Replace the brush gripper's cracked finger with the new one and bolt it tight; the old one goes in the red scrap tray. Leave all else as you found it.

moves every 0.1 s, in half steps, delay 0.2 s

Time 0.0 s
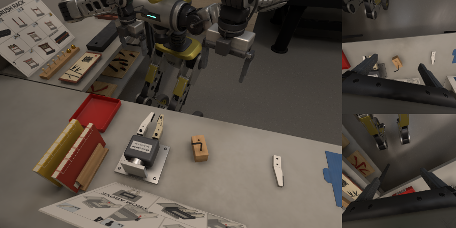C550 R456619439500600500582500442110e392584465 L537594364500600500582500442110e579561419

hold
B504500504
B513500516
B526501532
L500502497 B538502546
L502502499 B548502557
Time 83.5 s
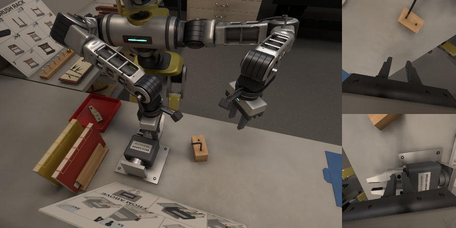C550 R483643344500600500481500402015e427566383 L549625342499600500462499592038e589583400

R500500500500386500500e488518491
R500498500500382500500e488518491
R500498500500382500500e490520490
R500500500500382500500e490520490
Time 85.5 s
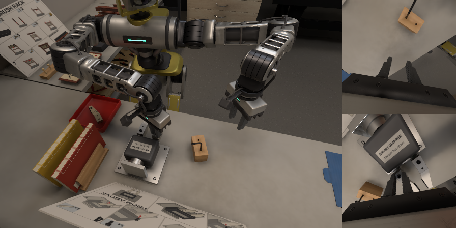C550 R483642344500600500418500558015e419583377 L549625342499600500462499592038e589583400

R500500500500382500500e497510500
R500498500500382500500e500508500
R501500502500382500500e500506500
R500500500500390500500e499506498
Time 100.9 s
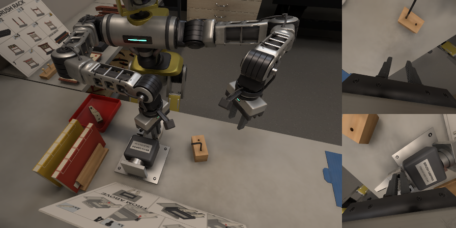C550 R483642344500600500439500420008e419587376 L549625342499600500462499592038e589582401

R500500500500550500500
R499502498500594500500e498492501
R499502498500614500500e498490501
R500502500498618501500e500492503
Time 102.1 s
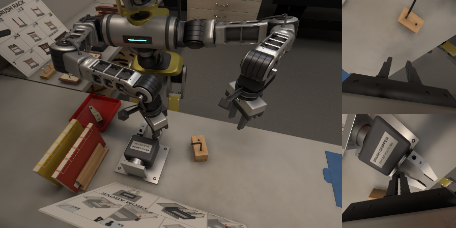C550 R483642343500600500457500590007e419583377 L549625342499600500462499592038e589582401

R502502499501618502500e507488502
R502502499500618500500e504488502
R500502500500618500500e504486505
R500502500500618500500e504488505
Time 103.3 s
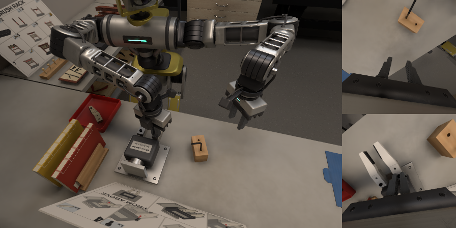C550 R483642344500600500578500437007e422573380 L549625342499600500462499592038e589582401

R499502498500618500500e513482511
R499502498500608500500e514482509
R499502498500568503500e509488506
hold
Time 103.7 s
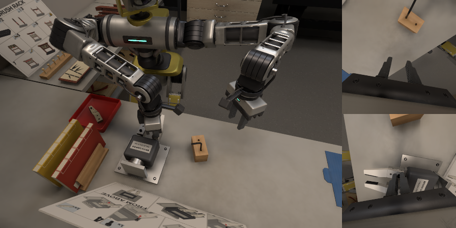C550 R483642344501600500500500400007e425569382 L549625342499600500462499592038e589582401

hold
R499502498500500500500
hold
R500500500
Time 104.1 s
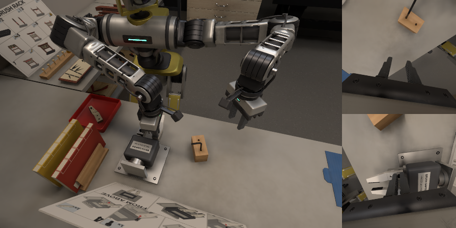C550 R483642344500600500480500402007e426568382 L549625342499600500462499592038e589582401

hold
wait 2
R500500500500500500508
hold
R500500500500496500500
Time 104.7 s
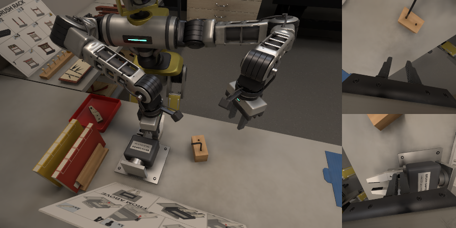C550 R483642344500600500480500402007e426568382 L549625342499600500462499592038e589582401

R500502500500458500500
R500502500500412500500
R499502498500388500500e488518491
R500502500500384500500e490516493
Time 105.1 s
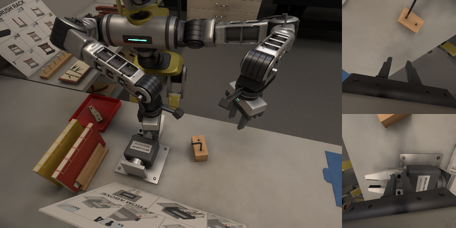C550 R483643344500600500503500400015e425569382 L549625342499600500462499592038e589582401

R501500502500382500500e490518493
R500500500500382500500e491518492
R500500500502382499500e492518493
R500500500500382500500e494518495
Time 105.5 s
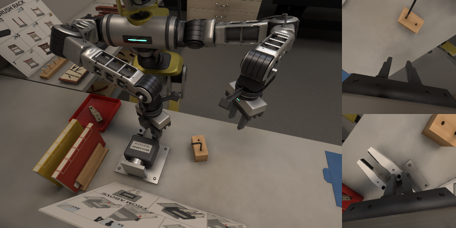C550 R483643344500600500572500430015e423573380 L549625342499600500462499592038e589582401

R500500500500382500500e495518494
R500500500500382500500e495516494
R500500500500382500500e495514494
R500500500500382500500e496516495
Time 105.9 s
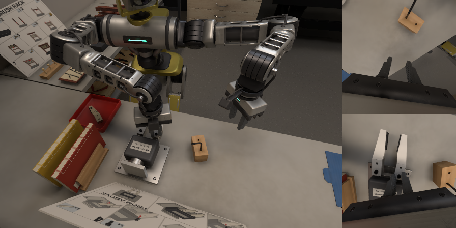C550 R483642343500600500597500524015e421577379 L549625342499600500462499592038e589582401

R500500500500382500500e498514497
R500500500500382500500e498514497
R500498500500382500500e498512497
R500502500500382500500e498512497
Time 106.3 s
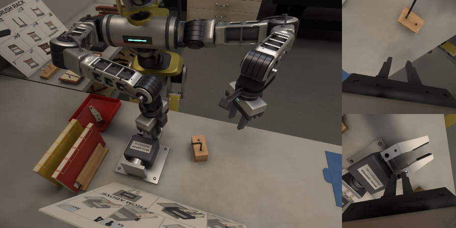C550 R483643343500600500542500591015e420580378 L549625342499600500462499592038e589582401

R500502500500382500500e498512497
R500500500500382500500e498512497
R500500500500382500500e499510498
R500500500500384500500e499510498
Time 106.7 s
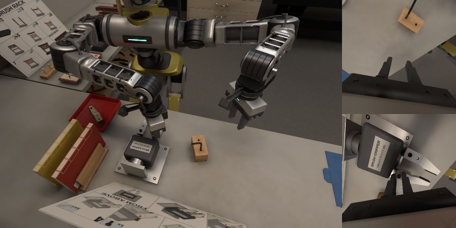C550 R483643343500600500455500589015e420583377 L549625342499600500462499592038e589582401

R500500500500384500500e499510498
R500500500500382500500e497508500
R500502500500382500500e497508500
R500500500500382500500e497508500
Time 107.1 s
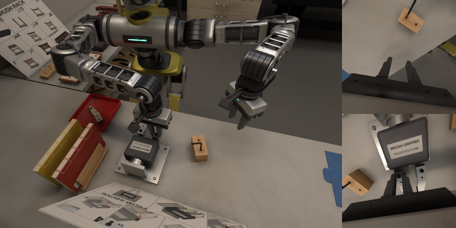C550 R483643344500600500405500532015e419585376 L549625342499600500462499592038e589582401

R500498500500382500500e497508500
R500500500500384500500e499508498
R500502500500422500500e499506498
R500500500500470500500
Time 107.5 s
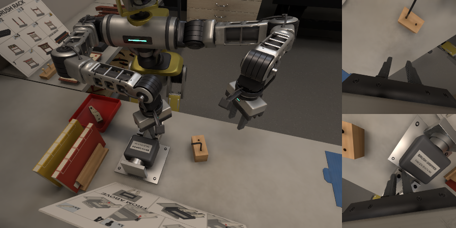C550 R483642344500600500422500437015e419587376 L549625342499600500462499592038e589582401

hold
hold
R502500499502500499491
hold
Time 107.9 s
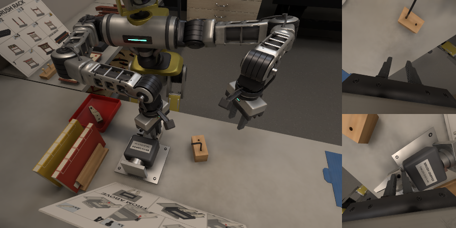C550 R483643344500600500440500420015e419587376 L549625342499600500462499592038e589582401

hold
hold
R500500500498504501500
R500500500498542501497
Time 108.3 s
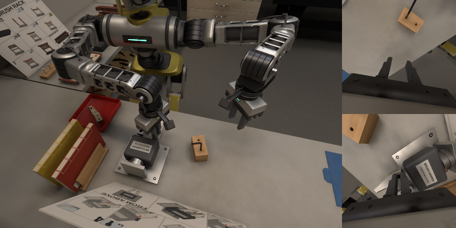C550 R483643344500600501440501420009e419588376 L549625342499600500462499592038e589582401

R498500501500588500504
R500500500500612500500e497490502
R500500500500616500500e501486502
R500500500500616500500e501488502
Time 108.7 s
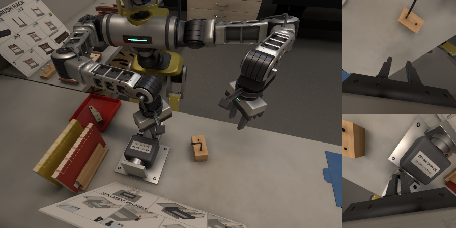C550 R483643344500600500411500453009e419588376 L549625342499600500462499592038e589582401

R500500500500618500500e501490502
R500500500500618500500e504492502
R502502499500618500500e504492502
R502502499500618500500e504490502
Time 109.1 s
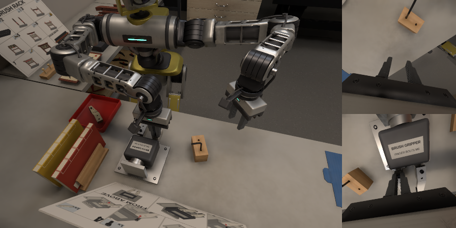C550 R483643343500600500408500540009e419585376 L549625342499600500462499592038e589582401

R502502499500618500500e504490502
R502502499500618500500e504490502
R502502499500618500500e504490502
R502500499500618500500e504488502
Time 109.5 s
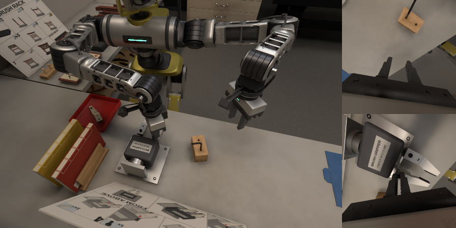C550 R483643343500600500474500596009e419583377 L549625342499600500462499592038e589582401

R502500499500618500500e505488504
R502500499498618501500e505488504
R502500499498618501500e505488504
R502500499500618500500e505484504
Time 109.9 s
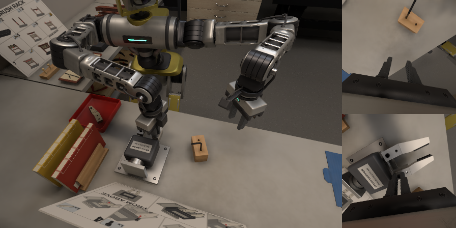C550 R483643344500600501559500581009e420580377 L549625342499600500462499592038e589582401

R502502499499618498500e505484504
R500500497497618500500e505484506
R500500497500618500500e506484505
R500500497500618500500e506484505
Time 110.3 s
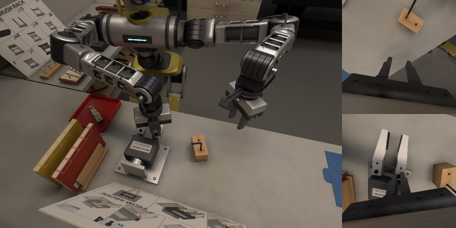C550 R483643344500600500600500504009e421577378 L549625342499600500462499592038e589582401

R500500497498618501500e508482507
R500500497498618501500e509480508
R499500498498618501500e509480508
R499500498498618501500e510480510
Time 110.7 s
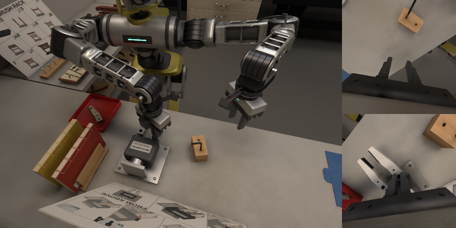C550 R483643344500600501574501432009e423573380 L549625342499600500462499592038e589582401

R499500498498614501500e511480512
R499500498498578501500e508486507
R499500498500530500500e502494503
hold
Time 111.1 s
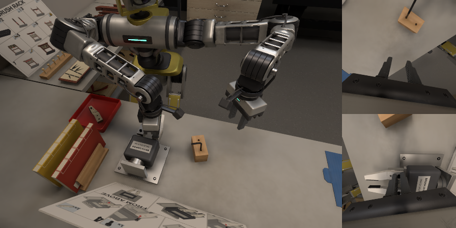C550 R483643344500600500487500401009e425569382 L549625342499600500462499592038e589582401

hold
R498500501498500501514
R498500501498500501507
R500500500500500500500
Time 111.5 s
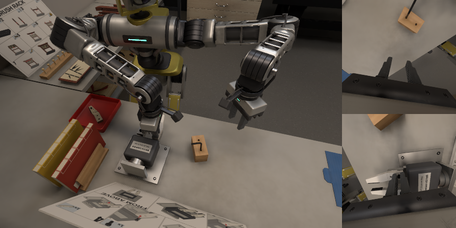C550 R483643344500600500481500402011e426568382 L549625342499600500462499592038e589582401

hold
R500500500500498500500
R500500500500466500500
R500500500500428500500
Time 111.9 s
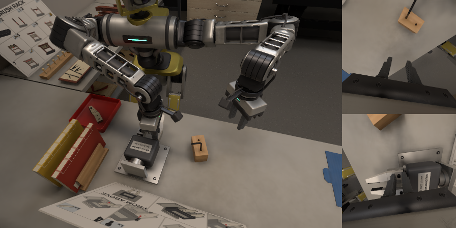C550 R483643344500600500481500402016e425568382 L549625342499600500462499592038e589582401

R500500500500408500500
R501500502500404500500e492514493
R501500502500404500500e494512495
R500498500500404500500e494514495
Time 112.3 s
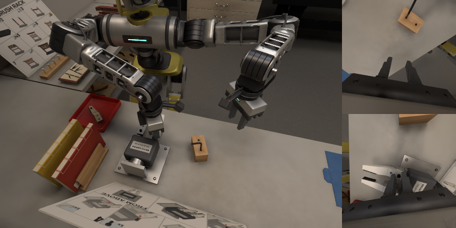C550 R483643343500600500534500406016e424571381 L549625342499600500462499592038e589582401

R499498498500404500500e494514495
R500498500500406500500e495514494
R502500509500436500500e495506496
R506502518500476500519
